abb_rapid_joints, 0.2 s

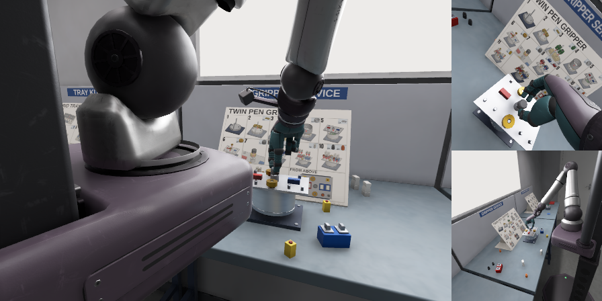R joints 62 39 54 130 -13 1 -38, 434 6 135, -2 5 -100, 86 51 1, 24, tips 15 28 125, 24 67 125, 7 66 126, -10 42 60, -22 41 54. Torso joints 786. Base. Camera -107 -240 311, 78 58 -23, 60 -80 1
MoveAbsJ [61.9,38.7,54.1,130.2,-12.5,1.0,-38.4], vmax, fine, tool0;
g_MoveTo 23.5;
Set_thumb [15.4,28.2,124.6];
Set_index [24.3,67.4,125.3];
Set_middle [6.7,66.0,125.9];
Set_ring [-10.0,41.5,59.9];
Set_little [-21.5,40.6,54.5];
Set_torso [786.1];
Set_base [0.0,0.0,0.0];

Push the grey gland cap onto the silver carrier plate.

MoveAbsJ [63.2,37.4,56.1,130.0,-12.0,2.6,-37.9], vmax, fine, tool0;
g_MoveTo 11.7;
Set_thumb [14.5,35.3,124.5];
Set_index [24.2,63.3,125.2];
Set_middle [6.6,60.1,125.7];
Set_ring [-10.1,40.4,66.1];
Set_little [-20.7,39.4,60.1];
